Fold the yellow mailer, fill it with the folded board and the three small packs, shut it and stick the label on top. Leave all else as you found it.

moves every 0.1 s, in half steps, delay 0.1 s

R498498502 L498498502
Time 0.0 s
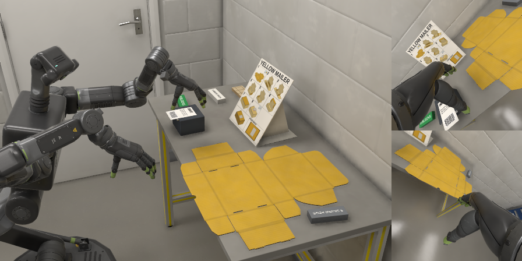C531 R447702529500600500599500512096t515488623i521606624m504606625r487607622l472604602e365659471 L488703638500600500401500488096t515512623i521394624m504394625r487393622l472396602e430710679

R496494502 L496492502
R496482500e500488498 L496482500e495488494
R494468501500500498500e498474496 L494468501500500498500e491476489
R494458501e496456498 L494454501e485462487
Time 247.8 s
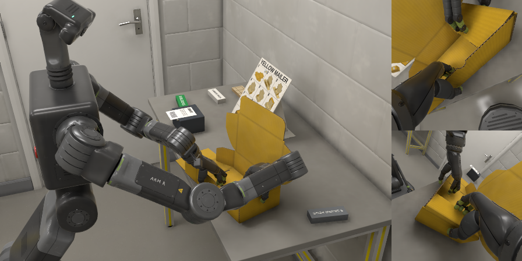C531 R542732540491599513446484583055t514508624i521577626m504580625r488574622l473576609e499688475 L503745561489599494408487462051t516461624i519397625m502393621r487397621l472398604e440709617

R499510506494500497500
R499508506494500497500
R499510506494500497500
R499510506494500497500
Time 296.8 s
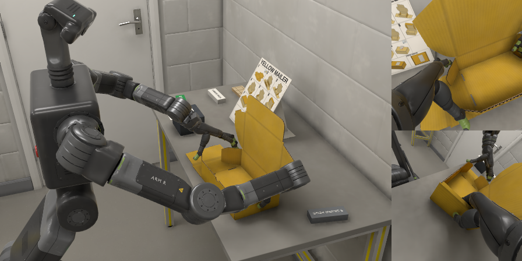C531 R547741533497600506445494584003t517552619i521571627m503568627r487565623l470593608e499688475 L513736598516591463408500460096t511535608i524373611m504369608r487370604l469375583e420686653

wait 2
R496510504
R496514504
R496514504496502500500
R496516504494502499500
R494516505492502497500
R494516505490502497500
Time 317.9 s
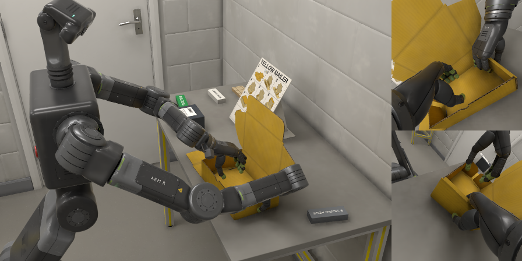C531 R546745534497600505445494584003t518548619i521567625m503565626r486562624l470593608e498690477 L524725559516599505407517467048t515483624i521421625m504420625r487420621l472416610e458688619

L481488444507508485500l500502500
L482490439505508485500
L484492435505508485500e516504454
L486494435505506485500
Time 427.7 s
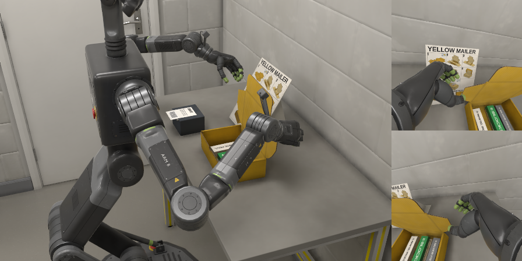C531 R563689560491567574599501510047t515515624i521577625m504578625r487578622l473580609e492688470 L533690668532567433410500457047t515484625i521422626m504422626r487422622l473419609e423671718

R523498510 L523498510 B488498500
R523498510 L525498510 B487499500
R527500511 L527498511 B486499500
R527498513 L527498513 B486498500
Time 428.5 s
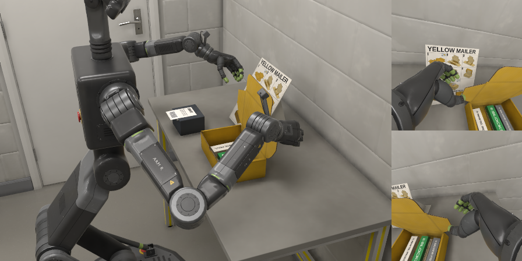C531 R563689560491567574599501510047t515515624i521577625m504578625r487578622l473580609e490691474 L533690668532567433410500457047t515484625i521422626m504422626r487422622l473419609e422675711

R531498513 L531498513 B483498500
R531498513 L532498515 B483498500
R531496513 L532498515 B484498500
R532498515 L532498515 B484498500
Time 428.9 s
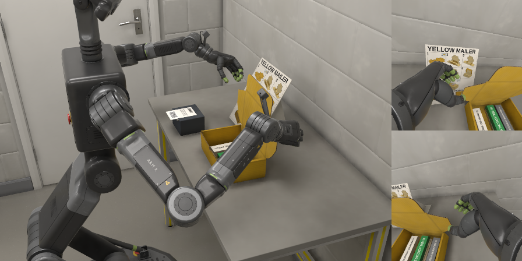C531 R563689559491567574599501510047t515515624i521577625m504578625r487578622l473580609e488692476 L533690668532567433410500457047t515484625i521422626m504422626r487422622l473419609e421677707

R532498515 L532498515e528498495 B484498500
R531498513 L531498513 B484498500
R529498513 L529498513 B484498500
R529496513 L527496513 B484498500
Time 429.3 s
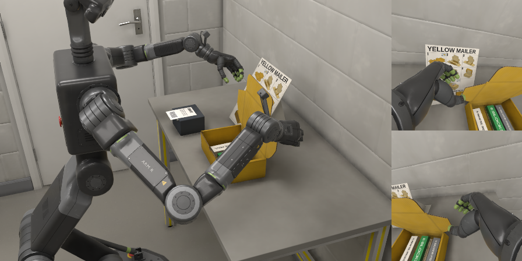C531 R563689560491567574599502510047t515515624i521577625m504578625r487578622l473580609e487692478 L533690668532567433410500457047t515484625i521422626m504422626r487422622l473419609e420677702

R525498512 L525496512 B485498500
R525498512 L527498511 B486498500
R525498512 L527500511 B486498500
R523496510 L523498512 B487498500
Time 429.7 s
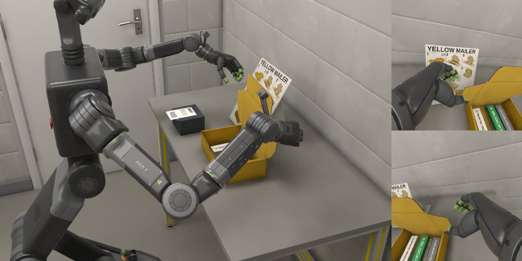C531 R563689560491567574599501510047t515515624i521577625m504578625r487578622l473580609e485691481 L533690668532567433410500457047t515484625i521422626m504422626r487422622l473419609e420678698

R521498510 L521496510 B488498500
R519498508 L519496508 B489499500
R519498508 L519498506 B490499500
R517496508 L515498509 B492499500
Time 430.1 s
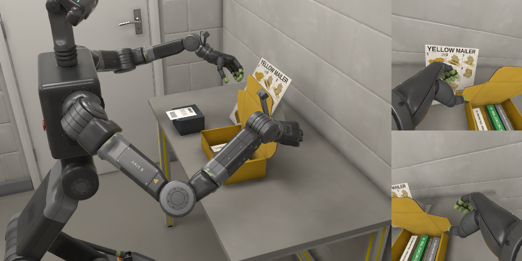C531 R563689559491567574599501510047t515515624i521577625m504578625r487578622l473580609e483691482 L533690668532567433410500457047t515484625i521422626m504422626r487422622l473419609e419678694

R513498507 L513498507 B493499500
R513498505 L513498505 B493499500
R508498503 L508498503 B495499500
R504496502 L504496502 B496500500
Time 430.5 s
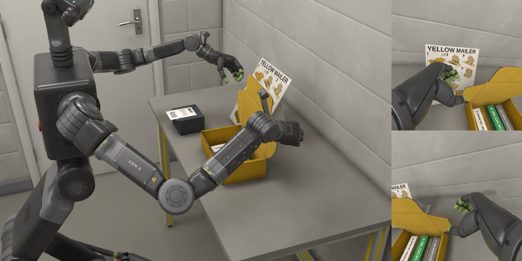C531 R563689560491567574599501510047t515515624i521577625m504578625r487578622l473580609e482690484 L533690668532567433410500457047t515484625i521422626m504422626r487422622l473419609e419678691

R504498502 L504498504
B499500500
hold
hold
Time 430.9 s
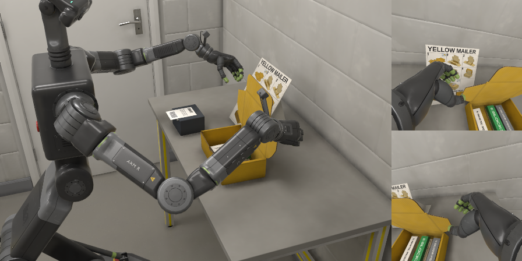C531 R563689560492567574599501510047t515515624i521577625m504578625r487578622l473580609e481689484 L533690668532567433410500457047t515484625i521422626m504422626r487422622l473419609e419678690

R498498498
hold
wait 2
R498502504t500505500i500495500m500495500r500495500l500495500 L499502494t500494500i500506500m500506500r500505500l500504500
R497508510 L503508490
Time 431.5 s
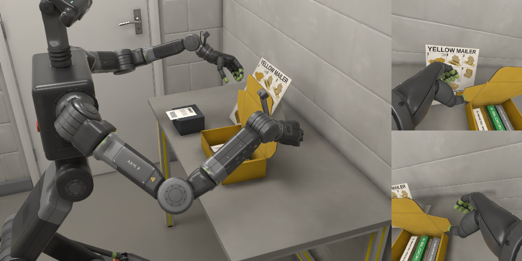C531 R563689560492567574599501510047t515515624i521577625m504578625r487578622l473580609e481690484 L533690668532567433410500457047t515484625i521422626m504422626r487422622l473419609e419678690

R496518522t500505500i500495500m500495500r500495500l500495500 L508516479t500494500i500506500m500506500r500506500l500504500
R495526531t500505500i500496500m500495500r500495500l500496500 L511524473t500498500i500502500m500501500r500504500l500505500
R493532537t500504500 L513530465t500493499i500504499m500502499r500503500l500505500
R493534537500500498500t500505499i500498500m500499500r500498500l500498500 L513532465t500498500i500501500m500502500l500501500
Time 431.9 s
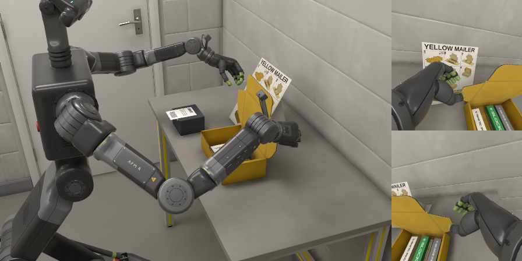C531 R563692564492567574599501510035t515521625i521571625m504571625r488572622l473574609e481691487 L535693665532567433410500457034t515478625i521429626m504429626r487429622l473425609e420679689

R493534537t500502500m500499500 L513534465t500496499i500503499l500501500
R495530535 L513532467t500501500i500499500
R496522526t500499500 L511524473
R498514518 L506514481i500499501
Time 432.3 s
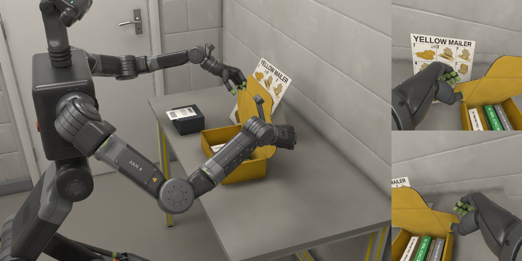C531 R562699571492567574599500510029t515525624i521569625m504569625r488570622l472572609e481695491 L538700658532567433410500457028t515474624i521432625m504431626r487430622l472428609e423683685

Rm500501500 L501506492500498500500
R498500502
L498496498
hold
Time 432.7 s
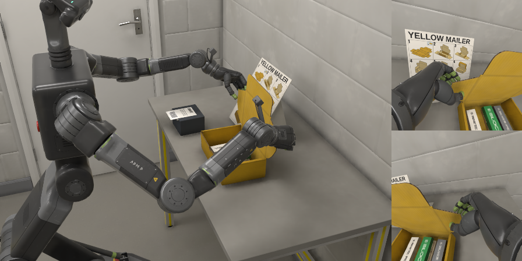C531 R562701573492567574599500510030t515524624i521569625m504570625r488570622l472572609e481696492 L539703655532567433410500456029t515475624i521431626m504431626r487430622l472428609e424684684

hold
hold
hold
R496494496 L498496498
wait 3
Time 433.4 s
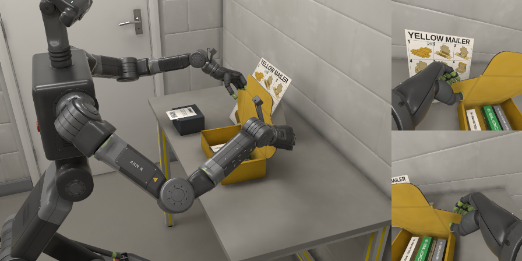C531 R562701573492567574599500510030t515524624i521569625m504570625r488570622l472572609e480696492 L539702655532567433410500456029t515475624i521431626m504431626r487430622l472428609e424684684

Rt500502500i500498500m500498500r500498500l500498500 Lt500498500i500504499m500503499r500503500l500502500
Rt500504500i500496500m500495500r500495500l500495500 Lt500496500i500507499m500506499r500506500l500505500
Rt500504500i500495500m500495500r500495500l500495500 Lt500496500i500506500m500505500
Rt500504500i500495500m500495500r500495500l500495500 Lt500496500i500504500m500504500r500506500l500505500
Rt500504500i500495500m500495500r500495500l500495500 Lt500496500i500504500m500504500r500506500l500505500
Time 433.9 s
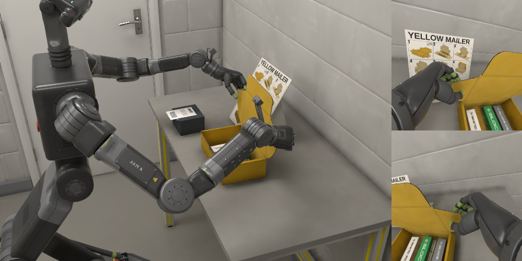C531 R562701573492567574599500510023t515527624i521566625m504566625r488565622l472568609e480696492 L539702655532567433410500456021t515472624i521437625m504436625r487435622l472432609e424684684

Ri500495500m500495500r500495500l500495500 Li500505500m500505500r500506500l500506500
Rt500503500i500495500m500495500r500495500l500495500 Lt500496500i500505500m500504500r500506500l500506500
Rt500504500i500495500m500495500r500495500l500495500 Lt500496500i500505500m500505500r500506500l500506500
Rt500504500i500495500m500495500r500495500l500495500 Lt500496500i500505500m500505500r500506500l500506500
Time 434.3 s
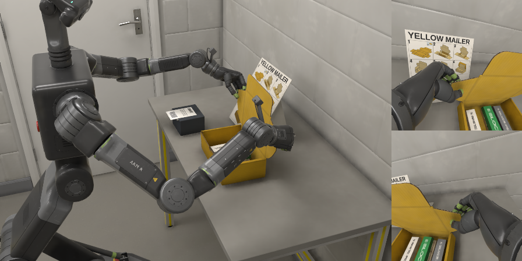C531 R562701573492567574599500510013t515531624i521559625m504559625r488559622l472561609e480696492 L539702655532567433410500456011t515468624i521442625m504441625r487443622l472439610e424684684

Rt500504500i500495500m500495500r500495500l500495500 Lt500496500i500505500m500505500r500505499l500506500
Rt500504500i500495500m500495500r500495500l500495500 Lt500496500i500505500m500505500r500501499
Rt500505500i500496500m500496500 Lt500497499i500501499m501500500r500502499l501504500
Rt500504499i500498499m500500499r500499499l501495500 Lt501492497i499503498m501500499
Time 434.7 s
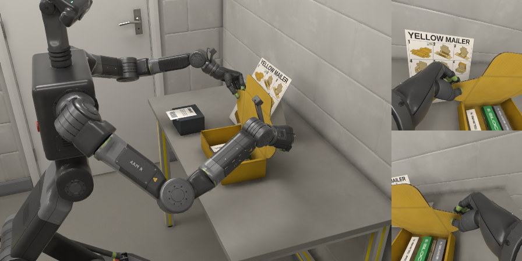C531 R562701573492567574599500510003t515535624i521553626m504553626r487554622l472555609e480696492 L539702655532567433410500456002t515464625i521448626m504447625r487447622l472446610e424684684

Rt501509497i499496498m500499499r500497499 Lt501487495i499505497m500501498r501503499
Rt501514495i499494497m500497498 Lr501503499
Rt501512495r501497499 L496496500t501488496i500507497m500503499l500501500
Rt501513495i500493497m500495498r501497499l500499500
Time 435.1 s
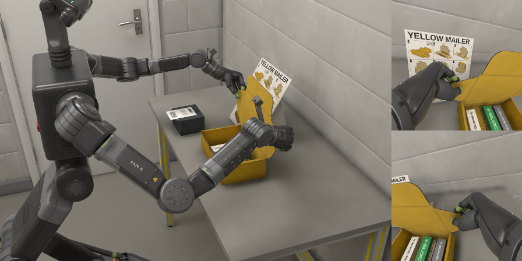C531 R562701573492567574599500510000t515537624i521551625m504552625r487553622l473550609e480696492 L539702655532567433410500456000t515462624i521448625m504447624r487447622l473449610e424684684

hold
L498496500r500503499
Li499506498
R496498498502502500500
R494498497502504500500 L496496498500498498500
